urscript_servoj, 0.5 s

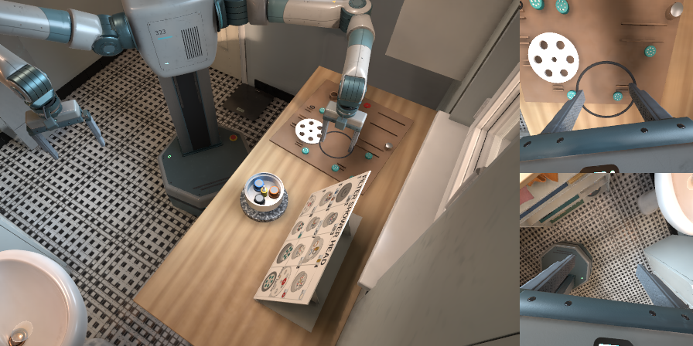R joints -16 125 19 122 -61 73 -142, 447 -404 251, 0 0 -100, 0 -100 0, 128. L joints 99 59 -101 94 -86 85 -13, 615 422 103, 0 0 -100, 74 67 0, 92. Torso joints 681. Base. Camera 1245 -96 1088, -52 18 -84, 35 94 -1
servoj([-0.2738, 2.1842, 0.3319, 2.1282, -1.0561, 1.2731, -2.4744]) # right
rq_move(0) # right
servoj([1.7202, 1.0243, -1.7707, 1.6477, -1.5003, 1.4922, -0.2212]) # left
rq_move(71) # left
set_torso([0.681])
set_base([0.000, 0.000, 0.0000])

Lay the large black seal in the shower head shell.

servoj([-0.2706, 2.1839, 0.3325, 2.1273, -1.0535, 1.2759, -2.4758]) # right
servoj([1.7334, 0.7844, -1.7557, 1.6257, -1.4582, 1.4907, -0.0090]) # left
rq_move(66) # left
set_torso([0.680])
set_base([0.000, 0.000, -0.0005])
